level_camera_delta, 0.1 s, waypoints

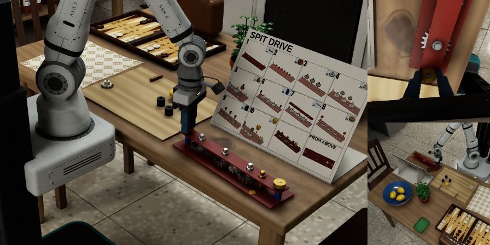R 41 862 1459, -1 100 0, -48 0 -88, 28. Base. Camera 920, 2 50 86, 100 -3 0

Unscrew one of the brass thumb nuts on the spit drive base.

R503500499500412500491 B500500500
